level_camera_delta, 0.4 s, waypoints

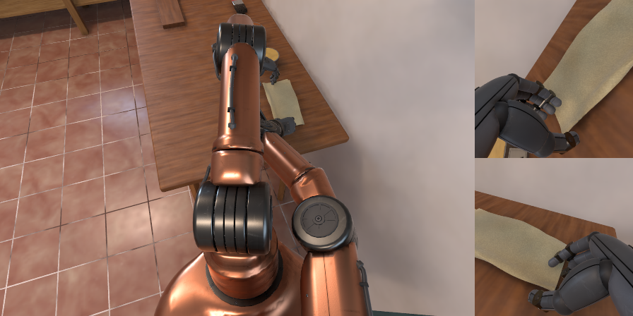R 141 661 514, -10 77 62, 98 -2 19, 23, tips 12 15 104, 13 64 105, 5 37 62, -8 34 55. L 107 659 701, 2 100 2, -98 2 -19, 37, tips 13 -15 104, 17 -64 105, 3 -64 105, -10 -64 102. Camera 1473, 0 87 50, 100 0 0

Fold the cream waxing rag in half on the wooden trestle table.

R500515499500500500501t500499500i500500500m500500500r500499500 L499514500500500500501t500501500i500500500m500500500r500500500
